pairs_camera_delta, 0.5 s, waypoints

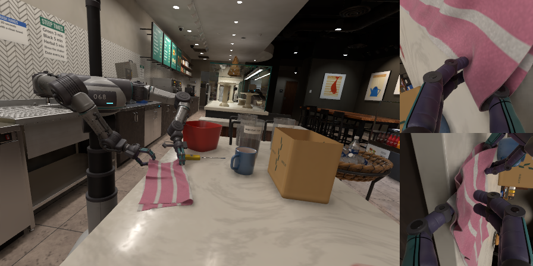R -191 109 729, 89 45 12, 46 -86 -19, 13, tips 0 -13 95, 8 12 96, -8 11 97. L -74 121 742, 22 81 -55, -29 59 75, 0, tips 0 3 98, 8 -3 98, -8 -2 97. Camera 1176, 8 -97 -22

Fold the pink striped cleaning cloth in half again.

R: position x=-2 y=+4 z=+1 rotation rx=+0.1 ry=-0.6 rz=+2.6 grip=-13 thumb thumb_x=+0 thumb_y=+7 thumb_z=+0 index index_x=+0 index_y=-7 index_z=+0 middle middle_x=+0 middle_y=-9 middle_z=+0 | L: thumb thumb_x=+0 thumb_y=-21 thumb_z=-14 index index_x=+0 index_y=+17 index_z=-10 middle middle_x=+0 middle_y=+14 middle_z=-8
